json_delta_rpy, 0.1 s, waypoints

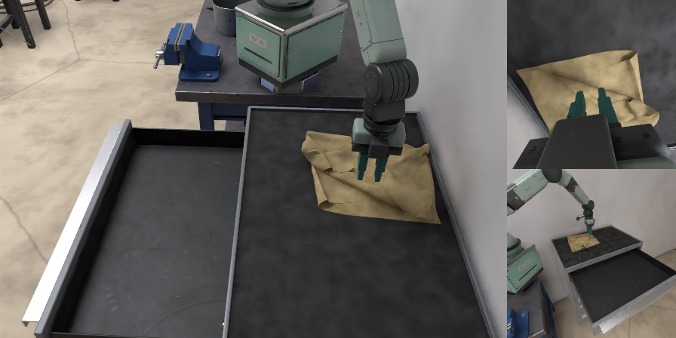R 523 -291 181, 0 0 -100, -77 -64 0, 24. Camera 885 -938 850, -55 48 -68, 67 75 0

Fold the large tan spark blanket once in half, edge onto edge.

{"arm": {"position": {"x": -10.4, "y": -4.1, "z": -5.0}, "rotation": {"roll": 0.0, "pitch": 0.0, "yaw": -9.9}}}
